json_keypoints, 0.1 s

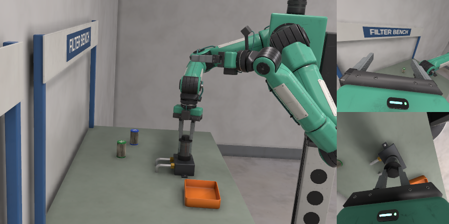R 422 195 970, 0 0 -100, -100 7 0, 33. L 341 459 1317, 95 -29 -8, -30 -95 -9, 110. Camera 151 1788 1468, 21 -95 -24, -97 -23 7
{"right": {"points": [422.3, 194.2, 1090.1, 448.3, 192.7, 970.1, 395.8, 196.3, 970.2]}, "left": {"points": [227.1, 494.1, 1326.5, 322.0, 397.3, 1310.9, 360.9, 520.7, 1322.9]}}

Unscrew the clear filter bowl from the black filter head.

{"right": {"points": [420.2, 195.1, 1091.6, 430.5, 198.5, 971.7, 411.7, 191.3, 971.6]}, "left": {"points": [226.3, 494.0, 1326.5, 321.3, 397.2, 1311.0, 360.2, 520.7, 1323.2]}}
